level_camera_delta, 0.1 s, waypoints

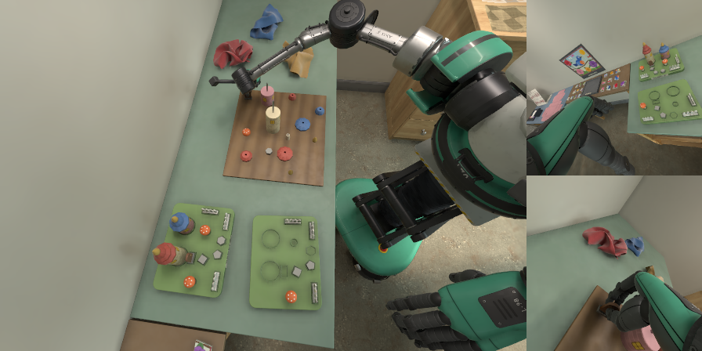R -88 750 675, 1 100 9, 5 -9 99, 1, tips 15 37 124, 24 54 125, 6 54 125, -10 40 62, -21 40 56. L 247 436 -27, 0 100 0, 92 0 39, 96, tips 15 12 123, 21 -106 124, 4 -106 125, -13 -107 122, -28 -104 102. Base. Camera 797, -3 92 39, 100 3 0

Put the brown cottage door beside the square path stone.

R500493500499500501499t502512496i499494498m499494497r500500499l500500498 L499500500 B500500500
